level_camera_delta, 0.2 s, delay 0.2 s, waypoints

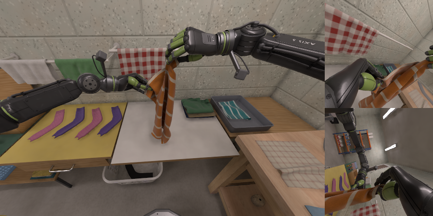R 30 116 382, -73 55 42, -69 -53 -50, 0, tips 14 46 121, 22 55 125, 4 56 124, -12 52 122, -27 54 109. L -51 238 420, 91 40 -12, -13 1 -99, 0, tips 14 -41 125, 22 -50 126, 3 -49 126, -13 -47 122, -28 -49 110. Base. Head 0 40. Camera 599, 0 65 76, 100 0 0

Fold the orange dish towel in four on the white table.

R501500498521497478500t503510496i499492497m500498499r500501500l499501500 L497499497501500504501t504478490i498513495m501507496r500500500l500500500 B500499500
